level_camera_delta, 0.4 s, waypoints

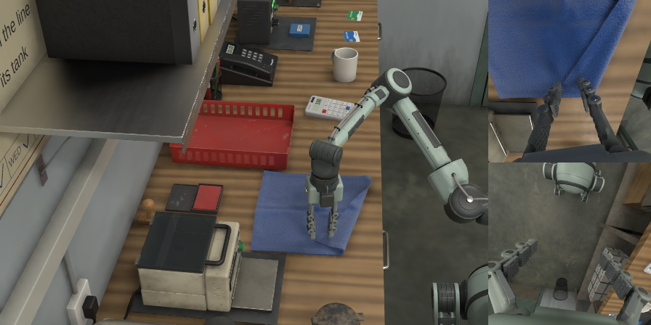R 764 1014 1683, 0 100 0, -99 0 14, 116. L 163 1211 1274, 0 100 0, 100 0 10, 33. Camera 1256, -2 61 79, 100 3 0

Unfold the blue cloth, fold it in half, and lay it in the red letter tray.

R500500500 L503517498500500500484
